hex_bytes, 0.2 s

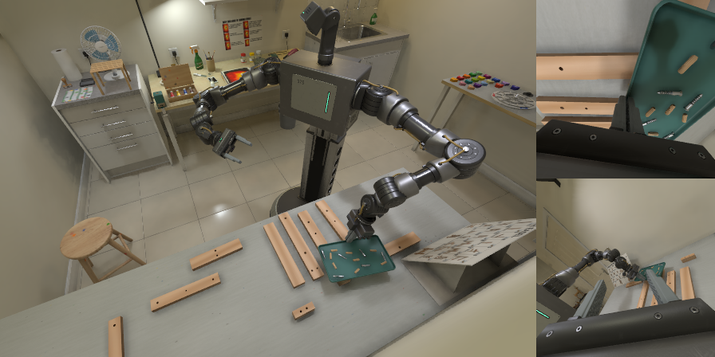R -109 615 727, 80 0 -60, -52 49 -70, 70. L 312 890 500, -24 96 -11, 19 -6 -98, 2. Base. Camera 975, -1 73 69, 100 2 0

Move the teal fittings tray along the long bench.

8008008008008008005CA7FC6FB7E48A37DCA48FFF800800800
